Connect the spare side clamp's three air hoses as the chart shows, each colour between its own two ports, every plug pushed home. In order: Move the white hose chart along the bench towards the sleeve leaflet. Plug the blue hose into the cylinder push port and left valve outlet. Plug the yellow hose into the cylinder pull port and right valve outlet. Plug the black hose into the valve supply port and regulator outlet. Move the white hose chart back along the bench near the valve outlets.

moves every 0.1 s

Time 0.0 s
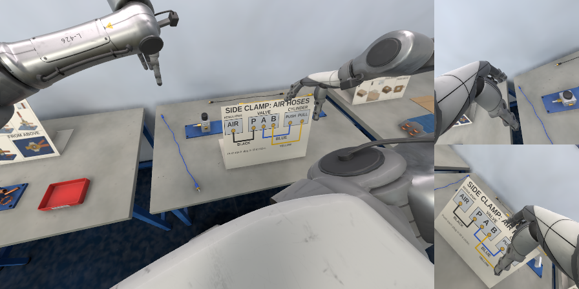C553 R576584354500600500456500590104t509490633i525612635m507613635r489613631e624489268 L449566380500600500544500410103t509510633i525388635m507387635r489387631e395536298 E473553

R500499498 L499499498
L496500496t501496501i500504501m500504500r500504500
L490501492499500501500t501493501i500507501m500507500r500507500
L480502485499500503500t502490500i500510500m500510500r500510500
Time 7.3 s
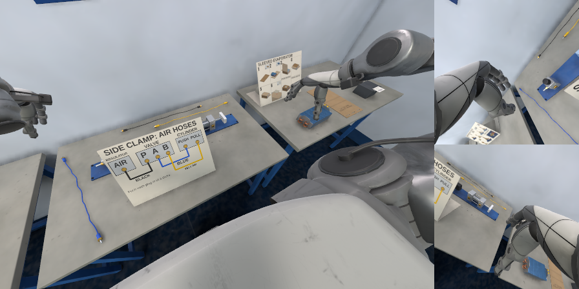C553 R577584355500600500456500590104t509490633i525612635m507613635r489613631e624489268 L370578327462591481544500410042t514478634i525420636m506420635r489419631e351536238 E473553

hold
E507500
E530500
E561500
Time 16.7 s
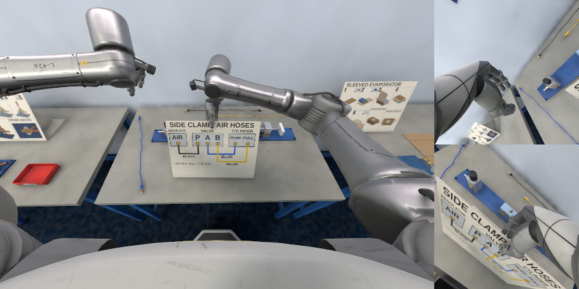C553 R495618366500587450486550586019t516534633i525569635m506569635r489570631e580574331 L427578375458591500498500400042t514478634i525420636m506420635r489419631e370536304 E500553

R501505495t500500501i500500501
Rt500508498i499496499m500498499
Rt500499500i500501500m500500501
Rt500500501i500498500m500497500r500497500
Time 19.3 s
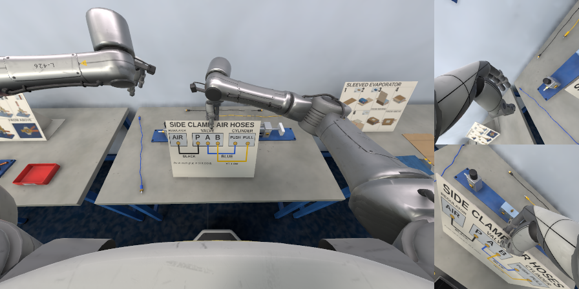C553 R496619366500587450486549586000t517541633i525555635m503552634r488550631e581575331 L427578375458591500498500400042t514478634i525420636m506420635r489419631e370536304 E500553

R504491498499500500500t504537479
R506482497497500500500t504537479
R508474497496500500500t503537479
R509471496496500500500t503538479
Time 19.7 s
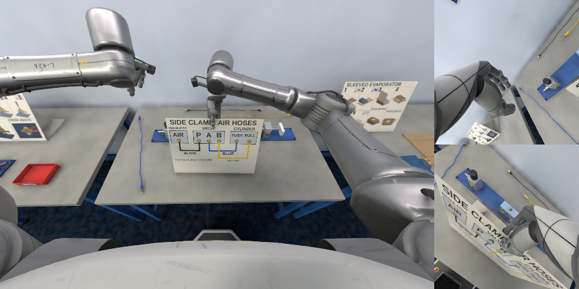C553 R498612365499585447486552584000t517541633i525555635m503552634r488550631e582572331 L427578375458591500498500400042t514478634i525420636m506420635r489419631e370536304 E500553

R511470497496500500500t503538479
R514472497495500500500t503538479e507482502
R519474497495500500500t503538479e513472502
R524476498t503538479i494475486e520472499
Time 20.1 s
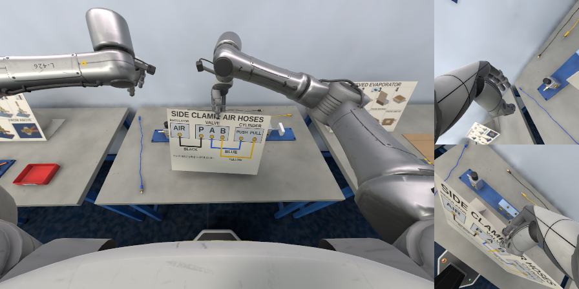C553 R503601363499582442486557581000t517541633i525555635m503552634r488550631e587563332 L427578375458591500498500400042t514478634i525420636m506420635r489419631e370536304 E500553

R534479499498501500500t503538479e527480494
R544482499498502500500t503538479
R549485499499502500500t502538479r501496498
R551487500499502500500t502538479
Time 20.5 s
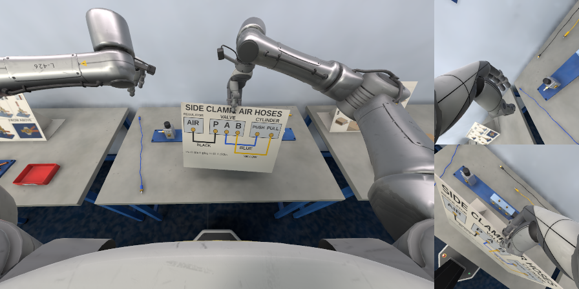C553 R520593363498581442488558581000t517541633i524555635m503552634r488550631e601557327 L427578375458591500498500400042t514478634i525420636m506420635r489419631e370536304 E500553

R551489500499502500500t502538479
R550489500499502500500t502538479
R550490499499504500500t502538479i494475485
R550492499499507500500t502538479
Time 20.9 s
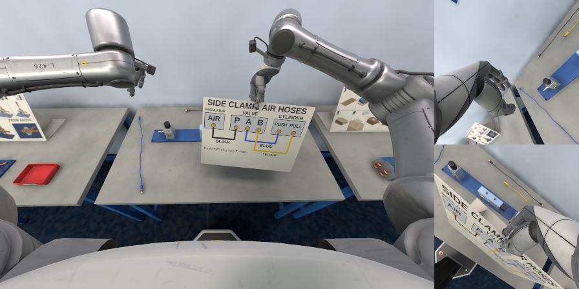C553 R542589363494581441491558581000t517540633i525555635m503552634r489550631e616554318 L427578375458591500498500400042t514478634i525420636m506420635r489419631e369536304 E500553

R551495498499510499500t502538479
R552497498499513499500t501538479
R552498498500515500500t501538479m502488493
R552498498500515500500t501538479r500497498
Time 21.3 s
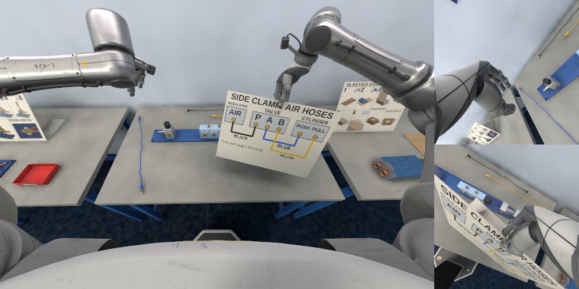C553 R564588363484581443506558581000t517540633i525554634m504552634r489550631e630552306 L427578375458591500498500400042t514478634i525420636m506420635r489419631e369536304 E500553

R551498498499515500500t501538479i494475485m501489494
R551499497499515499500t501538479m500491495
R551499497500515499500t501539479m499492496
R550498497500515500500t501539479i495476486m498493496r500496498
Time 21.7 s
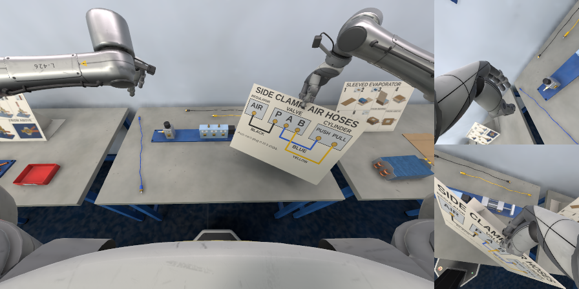C553 R585588362471581449525558577000t517540633i524554634m506553635r489550631e640549292 L427578375458591500498500400042t514478634i525420636m506420635r489419631e369536304 E500553

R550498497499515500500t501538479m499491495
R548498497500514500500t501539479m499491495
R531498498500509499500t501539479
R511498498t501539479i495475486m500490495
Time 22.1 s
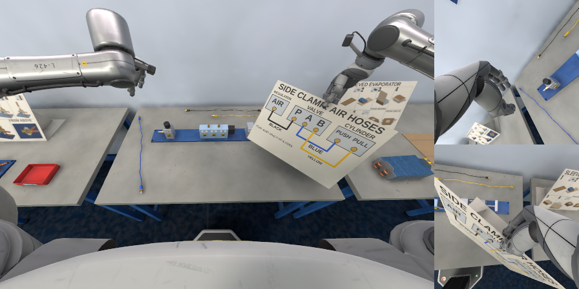C553 R604588362462581455539558571000t517540633i524554634m507553634r489550631e646546283 L427578375458591501498500400042t514478634i525420636m506420635r489419631e369536304 E500553

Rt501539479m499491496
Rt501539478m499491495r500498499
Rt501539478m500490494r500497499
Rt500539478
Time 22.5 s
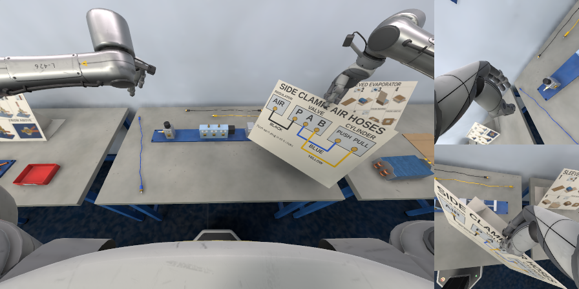C553 R604588362462581455540558571000t517540633i524554634m506552634r488550631e646546282 L427578375458591500498500400042t514478634i525420636m506420635r489419631e369536304 E500553

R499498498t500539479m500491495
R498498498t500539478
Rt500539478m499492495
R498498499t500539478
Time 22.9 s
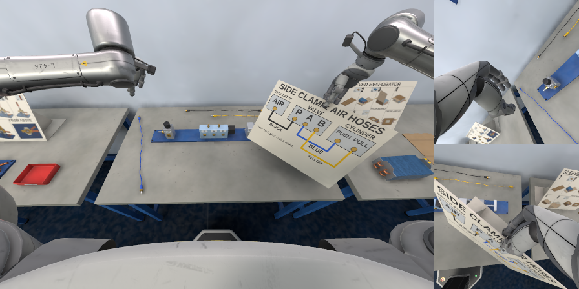C553 R604588362462581455540558571000t517540633i524554634m506553634r488550631e646546283 L427578375458591500498500400042t514478634i525420636m506420635r489419631e369536304 E500553

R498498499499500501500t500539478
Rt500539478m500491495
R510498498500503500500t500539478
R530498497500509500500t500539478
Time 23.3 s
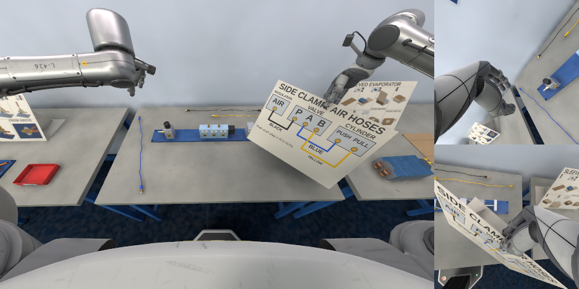C553 R605588362461581455541559570000t517540633i524553634m507553634r488550631e646546282 L427578375458591500498500400042t514478634i525420636m506420635r489419631e369536304 E500553

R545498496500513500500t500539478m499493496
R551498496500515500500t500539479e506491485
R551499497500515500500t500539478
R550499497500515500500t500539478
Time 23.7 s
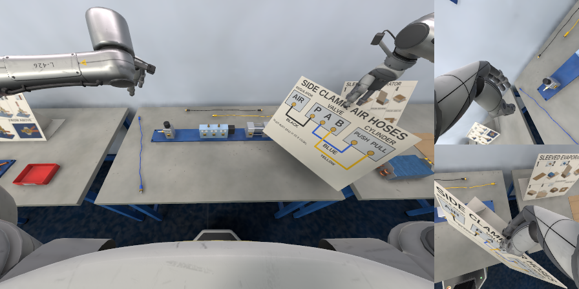C553 R626588361452580464554559560000t517540633i524554635m508553634r488551631e649541274 L427577375458591501498500400042t514478634i525420636m506420635r489419631e369536305 E500553

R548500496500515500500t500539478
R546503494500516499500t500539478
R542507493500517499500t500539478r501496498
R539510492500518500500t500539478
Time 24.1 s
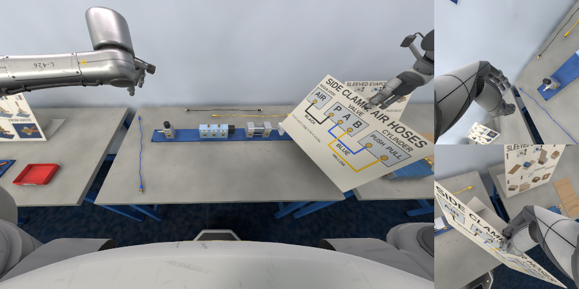C553 R646590360445580476567559545000t517540633i524554635m508553634r488551631e651540269 L427577375458591500498500400042t514478634i525420636m506420635r489419631e369536304 E500553

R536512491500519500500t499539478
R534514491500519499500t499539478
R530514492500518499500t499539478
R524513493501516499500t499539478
